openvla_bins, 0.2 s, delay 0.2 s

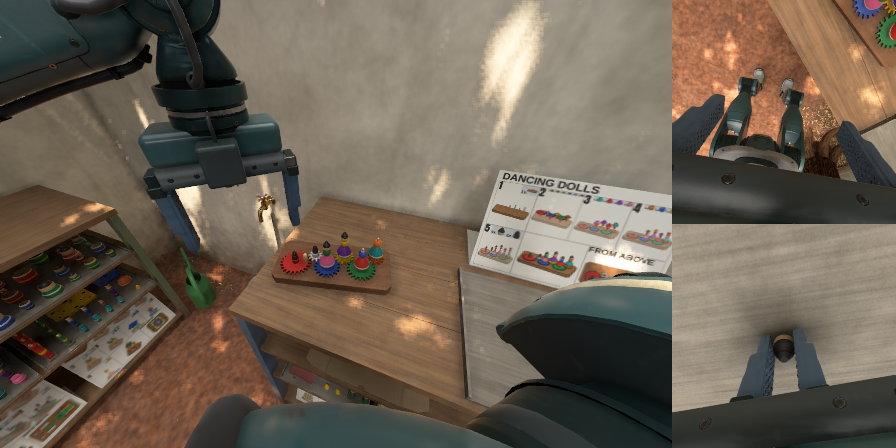R 511 275 501, 0 78 62, 96 18 -22, 20. L -112 2 279, 0 78 62, 92 -24 30, 110. Base. Camera 551, 0 -78 -62

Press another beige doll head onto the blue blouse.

126 111 115 128 124 125 1 128 128 128 128 128 128 255 128 128 128
